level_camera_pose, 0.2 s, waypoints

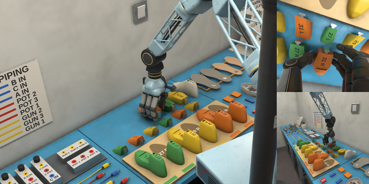R -7 1021 1477, -2 100 -2, -60 -3 -80, 50, tips 0 -33 176, 30 50 178, 0 41 180, -30 41 180. Camera 1067, -5 53 85, 100 9 0
R498755619498600498440497420050t500500500i500500500m500500500r500500500

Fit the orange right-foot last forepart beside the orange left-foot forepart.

R498754619498600498440497420036t500514496m500488498r500489498
